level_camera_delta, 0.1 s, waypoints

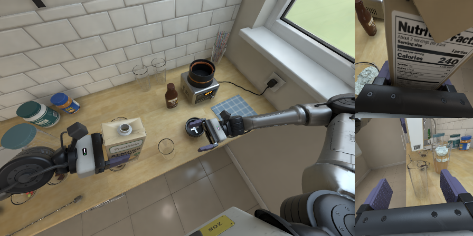R 76 452 148, -95 -6 -31, -31 0 95, 94. L -167 357 82, 78 52 36, 41 0 -91, 60. Camera 617, 0 89 45, 100 0 0

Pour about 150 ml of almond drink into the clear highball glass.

R499500500500501500500 L505516490495501510489
